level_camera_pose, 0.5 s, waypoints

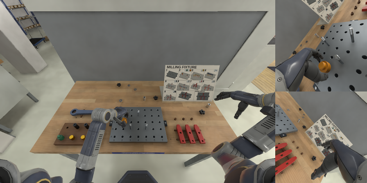R 471 442 313, -4 99 10, -38 -10 92, 96, tips 15 -12 123, 21 106 124, 4 106 125, -13 107 122, -28 104 102. L -97 620 337, 1 100 0, -50 0 -87, 54, tips 15 -12 125, 24 -81 126, 6 -80 126, -10 -42 58, -22 -40 52. Base. Head 0 46. Camera 1532, 0 72 70, 100 0 0
R618611328496599510462490592096t500500500i500500500m500500500r500500500l500500500 L476655334501600500450500413054t500500500i500500500m500500500r500500500l500500500 B500500500 E500500

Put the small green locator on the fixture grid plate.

R634609330500600500457500590096 L460645330501600499442500418060t500503500i500496500m500496500r500502507l501500506
